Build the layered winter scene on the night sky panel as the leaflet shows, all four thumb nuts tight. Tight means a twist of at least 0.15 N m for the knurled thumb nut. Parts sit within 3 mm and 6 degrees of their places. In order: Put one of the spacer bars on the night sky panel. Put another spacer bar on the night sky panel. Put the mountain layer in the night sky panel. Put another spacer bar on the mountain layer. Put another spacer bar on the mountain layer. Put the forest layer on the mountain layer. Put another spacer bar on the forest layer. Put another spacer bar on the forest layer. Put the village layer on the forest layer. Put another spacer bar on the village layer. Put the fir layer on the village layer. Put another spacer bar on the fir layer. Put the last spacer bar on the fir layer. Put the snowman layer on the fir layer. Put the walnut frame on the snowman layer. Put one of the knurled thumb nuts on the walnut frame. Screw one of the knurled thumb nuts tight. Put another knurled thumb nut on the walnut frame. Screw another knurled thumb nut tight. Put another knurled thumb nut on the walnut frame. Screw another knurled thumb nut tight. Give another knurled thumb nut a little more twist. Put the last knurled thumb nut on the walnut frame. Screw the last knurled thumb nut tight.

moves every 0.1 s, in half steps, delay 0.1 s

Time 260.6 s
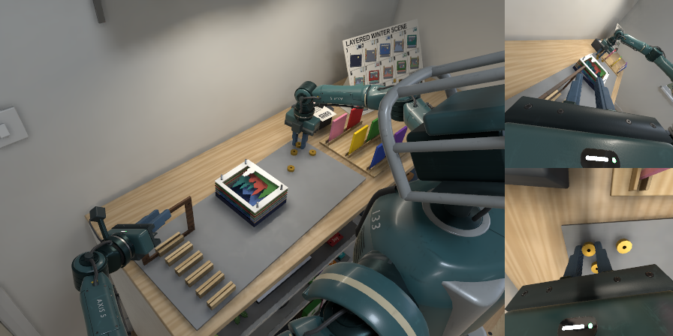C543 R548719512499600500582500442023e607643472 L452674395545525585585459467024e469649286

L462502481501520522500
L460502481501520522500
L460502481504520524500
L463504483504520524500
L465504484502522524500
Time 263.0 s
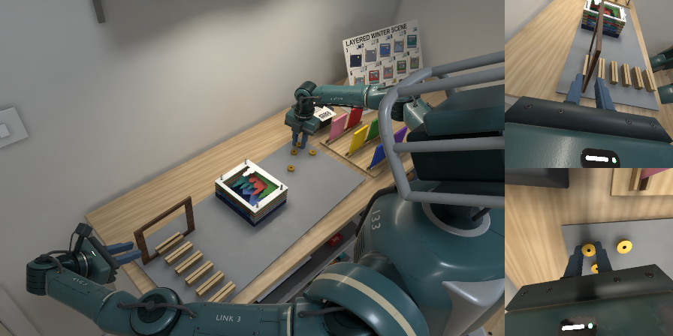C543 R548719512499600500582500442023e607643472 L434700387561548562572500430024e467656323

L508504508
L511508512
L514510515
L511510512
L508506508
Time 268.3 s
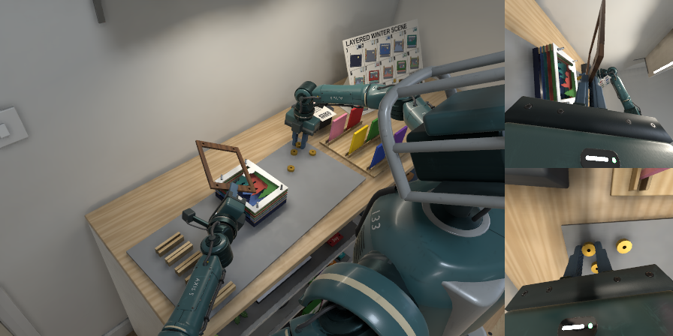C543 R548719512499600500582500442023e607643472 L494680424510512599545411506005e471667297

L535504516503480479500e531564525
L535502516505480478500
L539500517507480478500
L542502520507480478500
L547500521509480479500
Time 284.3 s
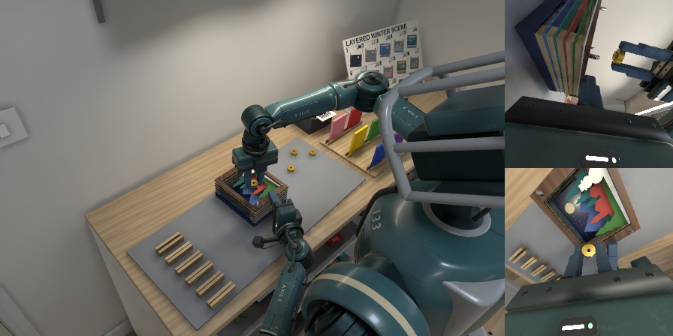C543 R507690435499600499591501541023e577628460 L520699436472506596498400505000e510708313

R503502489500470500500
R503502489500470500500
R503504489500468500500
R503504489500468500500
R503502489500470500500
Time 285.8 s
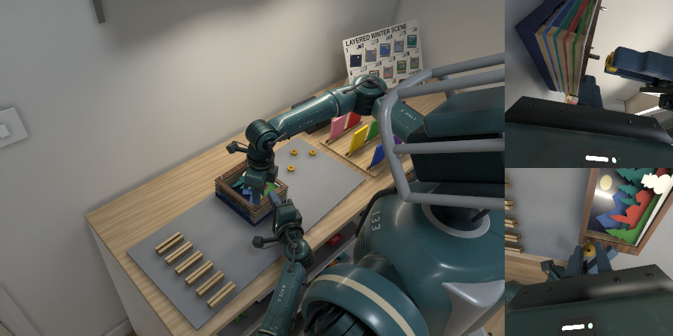C543 R510695426500600499533501595023e576631460 L520699436472506596498400505000e510708314

hold
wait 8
R500502500
R498504500
R498506500
hold
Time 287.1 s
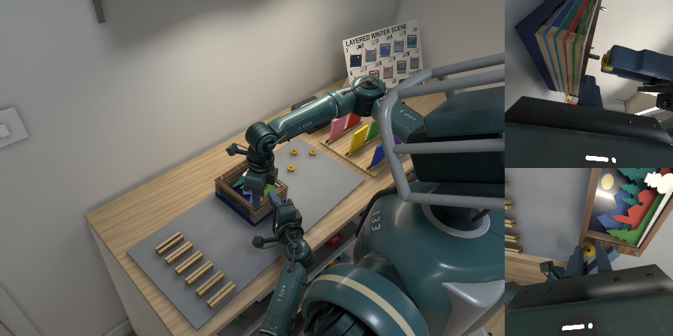C543 R510696426501600499533501594023e576631460 L520699436472506596498400505000e510708314

R500504502
R500504500
R500504500
hold
R500502502
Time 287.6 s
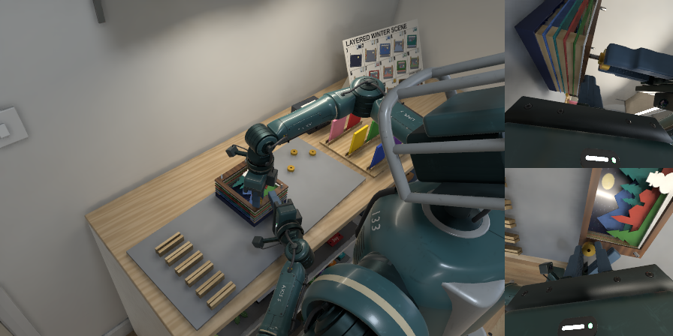C543 R510697426501600499533501594023e576632460 L520699436472506596498400505000e510708314

R500504502
hold
R498502500
R498502500
R500502500
hold
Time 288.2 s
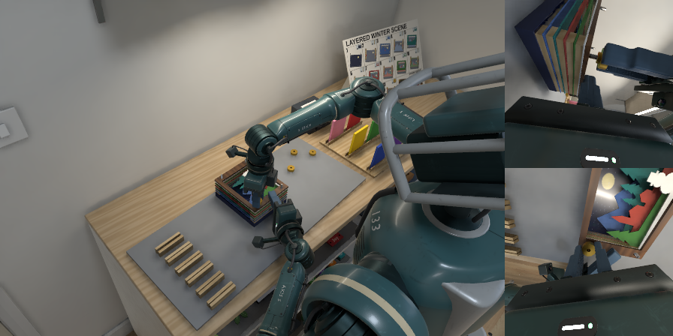C543 R510698426501600499533501594022e576632460 L520699436472506596498400505000e510708314

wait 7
R500502500
hold
hold
R499502502
R499504502
hold
R500502500 L500514500
hold
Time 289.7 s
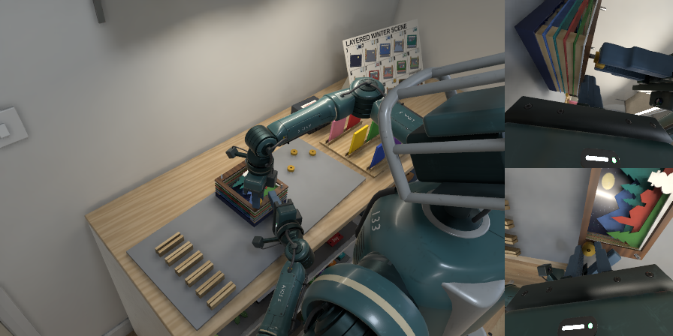C543 R510698426501600499533501594022e576633460 L520699436472506596498400505000e510708314

R500502500 L500512500
hold
R500502500 L500514500
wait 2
L500512500
hold
L500514500
hold
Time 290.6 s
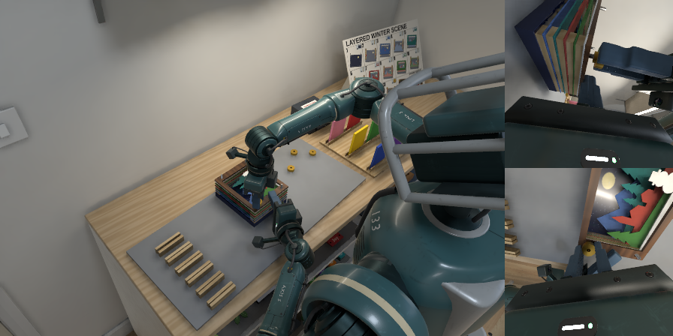C543 R510699426500600499533501594022e576633460 L520699436472505596498400505000e510708314

L500512500
R500502500
hold
R498502500 L500514500
R498502500
R500502500 L500512500
R500502500
hold
L500514500
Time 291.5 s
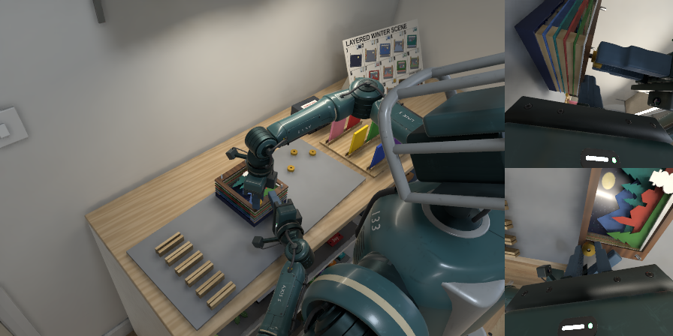C543 R510699426501600499533501594022e576633459 L520699436472505596498400505000e510708314

R500504500
L500512500
R500500500
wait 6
L500514500
hold
L500512500
hold
hold
R500502500 L500514500
hold
R500504500 L500512500
R500506500500508500500
R500504500500542500500
R500504500498576500500 L500514500
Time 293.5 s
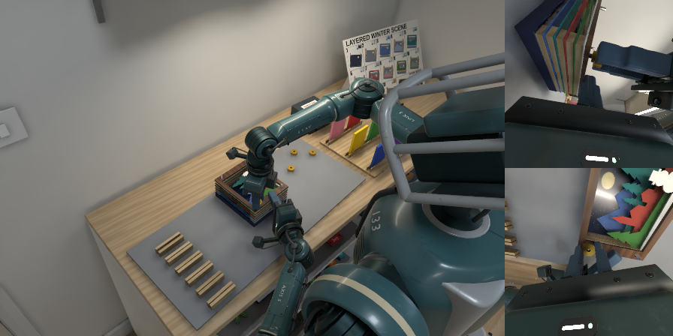C543 R510699426501600499535500594022e576633459 L520699436472506596498400505000e510708314

R500504500500588500500
R500504500500592500500 L500512500
R500502500500592500500
R500502500500592500500 L500514500
R500502500500592500500
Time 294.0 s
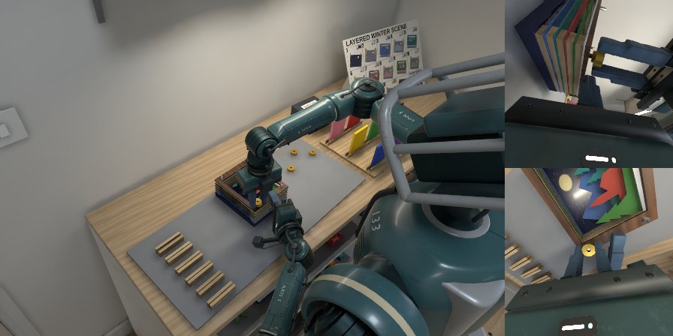C543 R510699426500600499591500541022e576633460 L520699436472506596498400505000e510708314

R500504502500592500500 L500512500
R500502502500590500500
R500502502500590500500
R500504502500590500500 L500514500
R500504502500590500500
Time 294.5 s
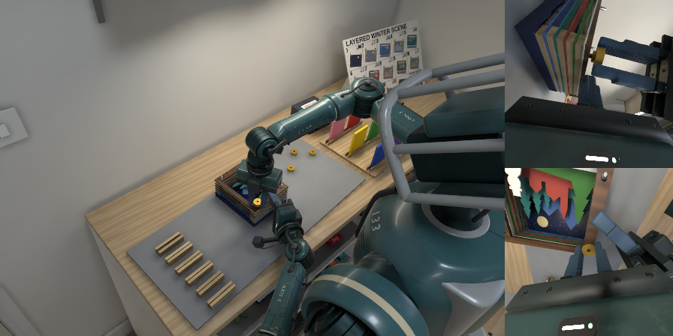C543 R509699425499600500590501456022e576633460 L520699436472506596498400505000e510708314

R500502502500592500500 L500512500
R500502502500592500500
R500502502500590500500 L500514500
R500504502500590500500
R500502502500590500500
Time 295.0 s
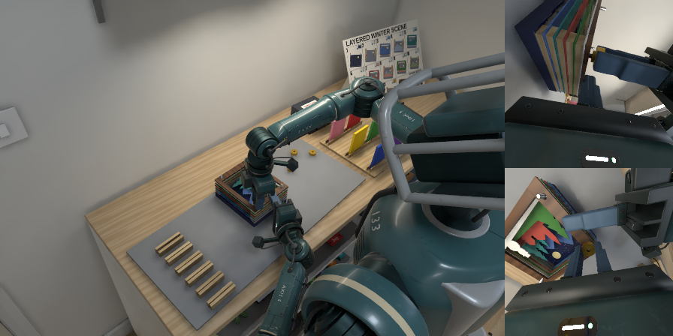C543 R509699426499600500524501403022e576632460 L520699436472505596498400505000e510708314

R502502501500592500500 L500512500
R502504500500590500500
R502504500500590500500 L500514500
R500502500500590500500
R500502500500590498500
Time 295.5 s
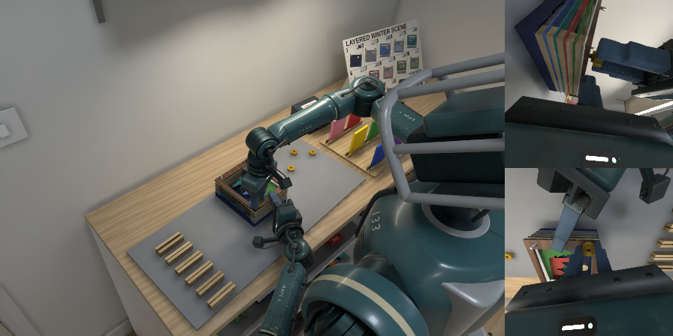C543 R509699426499600501441501419022e576632459 L520699436472505596498400505000e510708314

R500504500500592498500
R500502500500592500500 L500512500
R500502500500590500500
R500504500500590498500 L500514500
R500502500500590500500
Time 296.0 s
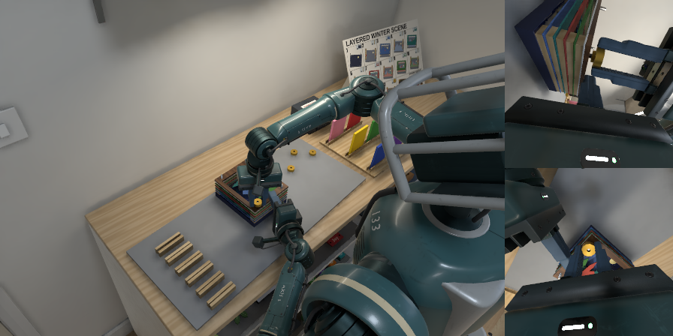C543 R509699427501600501400501493022e575631459 L520699436472506596498400505000e510708314

R500502500500590500500
R500502500500590500500 L500514500
R500504500500580500500
R500504500500544500500 L500514500
hold
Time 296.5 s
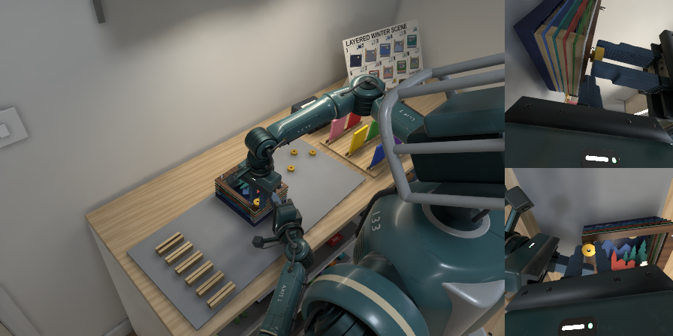C543 R510699427501600500427501569022e575630459 L520699436472505596498400505000e510708314

hold
R500502500500500500500
hold
hold
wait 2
R500502500500498500506
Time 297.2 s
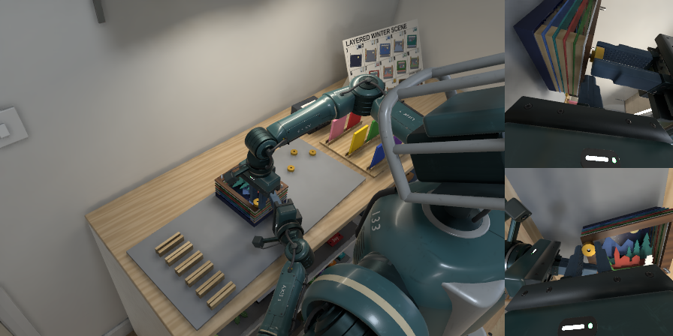C543 R510699427501600500432501573022e575630459 L520699436472505596498400505000e510708314

hold
hold
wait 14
R500500500500500500515
R500500500500500500513
hold
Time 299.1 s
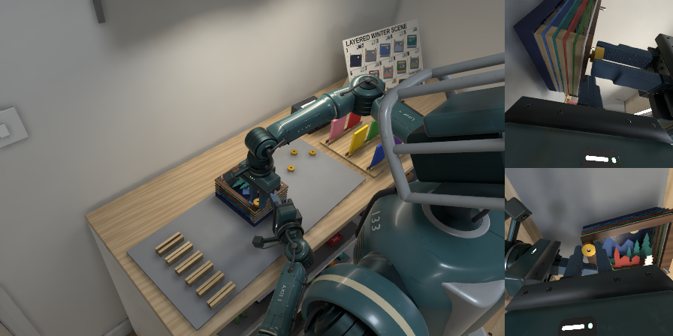C543 R510699426501600500432501573028e575630459 L520699436472505596498400505000e510708314

R499500502
hold
hold
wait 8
R500502500500494500500
R500502500500472500500
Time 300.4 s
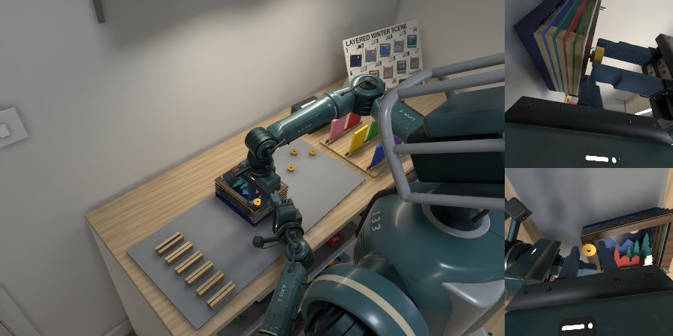C543 R510699427501600500431500572035e575630459 L520699436472505596498400505000e510708314

R499500502500450500500
R499500502500442500500
R500502500498440499500
R500502500498438499500
R498500500500440500500
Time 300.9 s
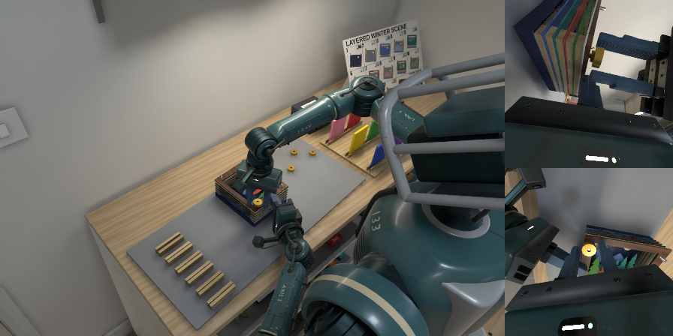C543 R510699427501600500405501531035e575631459 L520699436472505596498400505000e510708314

R500500500500440500500
R500502500500440500500
R500502502500440500500
R500500502500440500500
R498500500498440500500
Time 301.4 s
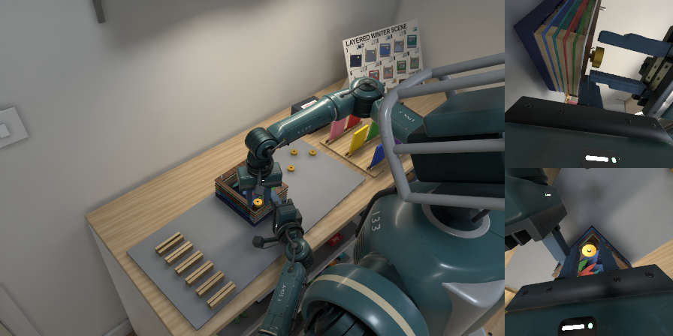C543 R509699426501600501403501474035e576632459 L520699436472505596498400505000e510708314

R498500500498440500500
R500502502500440500500
R500502502500438500500
R500500500500440500500
R500500500500440500500
